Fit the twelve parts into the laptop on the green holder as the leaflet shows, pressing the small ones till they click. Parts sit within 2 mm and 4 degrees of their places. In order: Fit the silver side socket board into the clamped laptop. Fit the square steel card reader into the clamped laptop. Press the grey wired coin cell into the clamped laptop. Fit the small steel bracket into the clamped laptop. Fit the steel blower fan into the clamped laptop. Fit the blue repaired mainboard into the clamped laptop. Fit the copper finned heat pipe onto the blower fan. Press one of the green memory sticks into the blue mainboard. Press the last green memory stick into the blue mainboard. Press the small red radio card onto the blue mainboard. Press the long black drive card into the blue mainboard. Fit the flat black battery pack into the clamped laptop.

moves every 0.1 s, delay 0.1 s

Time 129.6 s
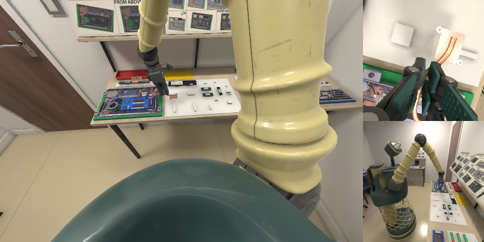C553 R471615388519598502508501400008e512465327 E473554

R444501499
R444502499
R446503499
R447504499
R446504499501500500500
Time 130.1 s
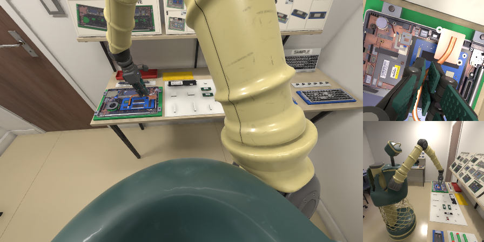C553 R441616387519598502507501400008e494473328 E473554

R444503499
R444503499
R447504499e476523506
R456505500e485522512
R466505501e488519511
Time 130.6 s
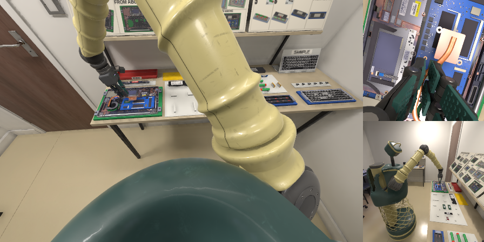C553 R412618387519598503507501400008e477485329 E473554

R477506501e492514509
R486506500e497510508
Re500505505
hold
R500499500
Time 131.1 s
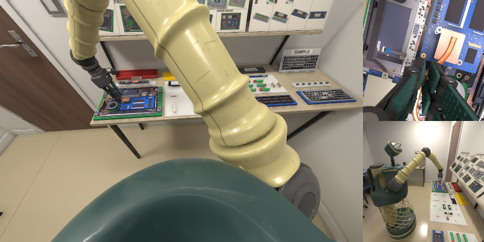C554 R403620387519598503507501400008e473492333 E473554

hold
hold
hold
R501504500
R501509501499500501500
R500510501
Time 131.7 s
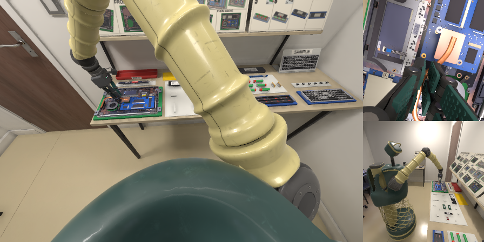C553 R403621388519598503507502400008e473492333 E473554

R500507501
R500504499
R500502499
hold
hold
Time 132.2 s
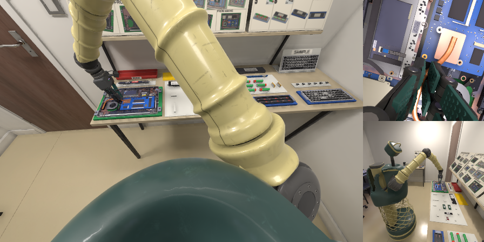C553 R403625388518598502507501400008e473494335 E473554

hold
R500500500500500500514
R500500500500500500506
hold
hold
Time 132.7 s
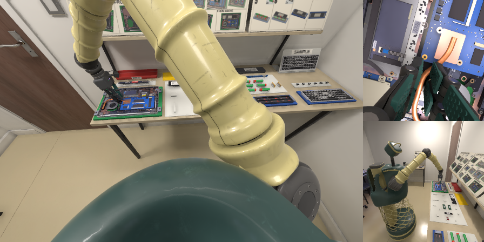C553 R403625388518598502507501400014e473494335 E473554

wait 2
R500496500
R502493500
R510490501
R521490502500500501536
R534491504
